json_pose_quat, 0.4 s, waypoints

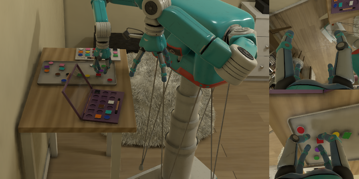R 304 -316 54, 0 0 -100, 12 -99 0, 33, tips 0 -23 124, 23 0 123, 0 23 124, -23 0 123. L 432 242 359, 0 0 -100, 0 -100 0, 126, tips 0 73 123, 73 0 123, 0 -73 123, -73 0 123. Base. Camera 1069 1075 911, -49 -70 -52, -84 54 6
{"right": {"position": [0.304, -0.316, 0.054], "rotation": [0.001, -0.998, -0.059, 0.000], "gripper": 0.033, "thumb": [0.000, -0.023, 0.124], "index": [0.023, 0.000, 0.123], "middle": [0.000, 0.023, 0.124], "ring": [-0.023, 0.000, 0.123]}, "left": {"position": [0.432, 0.242, 0.359], "rotation": [0.000, 1.000, 0.000, -0.001], "gripper": 0.126, "thumb": [0.000, 0.073, 0.123], "index": [0.073, 0.000, 0.123], "middle": [0.000, -0.073, 0.123], "ring": [-0.073, 0.000, 0.123]}, "base": [0.000, 0.000, 0.000]}

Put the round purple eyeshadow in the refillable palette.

{"right": {"position": [0.280, -0.373, 0.044], "rotation": [0.000, -0.998, -0.059, 0.002], "middle": [0.000, 0.024, 0.124]}, "left": {"position": [0.431, 0.243, 0.359]}}
